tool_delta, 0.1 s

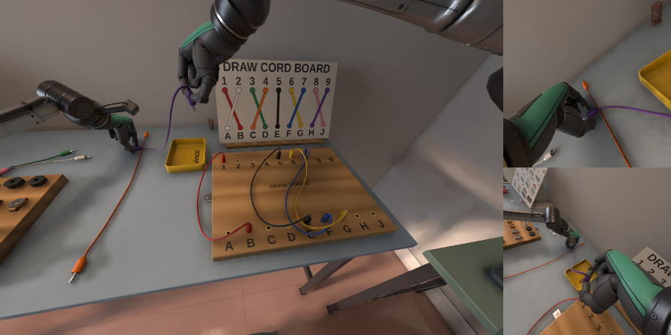R -108 138 323, -24 95 -20, -64 0 77, 2, tips 18 34 107, 18 56 109, 7 45 63, -10 43 56, -22 42 51. L -367 349 445, 0 100 1, 18 1 -98, 9, tips 15 -30 124, 15 -64 126, 6 -43 74, -10 -40 66, -21 -39 59. Base. Camera 1164, 4 69 73, 100 -6 0

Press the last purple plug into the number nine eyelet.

R500500500500500500498t500507497i503488493m500500500r500499500l500500500 L500500500500500500494t500496500i501506500m500500500r500500500l500500499
